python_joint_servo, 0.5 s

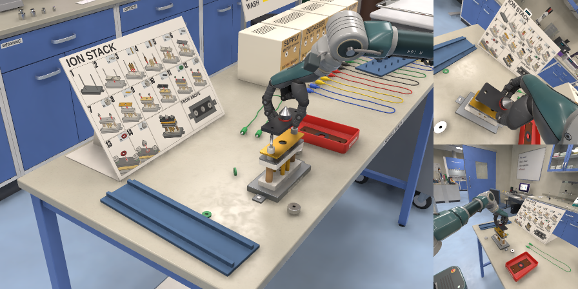R joints 115 95 -107 124 -111 68 -139, 447 -375 162, 1 1 -100, 99 -16 1, 38, tips 15 20 124, 24 73 125, 7 73 125, -10 43 56, -22 42 51. Torso joints 676. Base. Camera 167 528 636, 38 -78 -50, -90 -44 0
arm.servo_j([2.007, 1.663, -1.874, 2.160, -1.945, 1.189, -2.418])
arm.gripper.move(0.038)
arm.move_thumb(0.015, 0.020, 0.124)
arm.move_index(0.024, 0.073, 0.125)
arm.move_middle(0.007, 0.073, 0.125)
arm.move_ring(-0.010, 0.043, 0.056)
arm.move_little(-0.022, 0.042, 0.051)
torso.move(0.676)
base.move(0.000, 0.000, 0.000)

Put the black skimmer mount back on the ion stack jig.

arm.servo_j([1.987, 1.666, -1.887, 2.167, -1.971, 1.160, -2.411])
arm.gripper.move(0.024)
arm.move_thumb(0.017, 0.043, 0.118)
arm.move_index(0.023, 0.061, 0.123)
arm.move_middle(0.006, 0.062, 0.121)
arm.move_little(-0.021, 0.042, 0.050)
